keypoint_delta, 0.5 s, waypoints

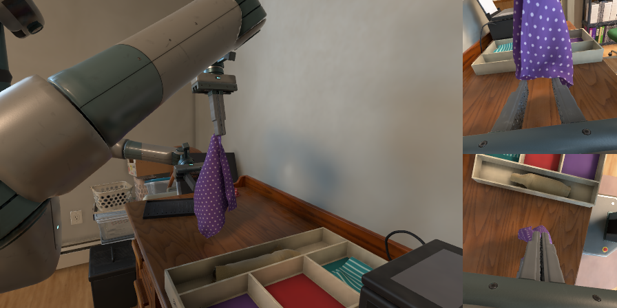R -32 77 778, 14 97 -22, -85 0 -52, 2. L -79 298 877, 50 31 -81, -85 0 -52, 41. Base. Camera 423, 0 18 98, 100 -2 0

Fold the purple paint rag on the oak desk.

R500500500496500498504500503 L500500500 B500500500
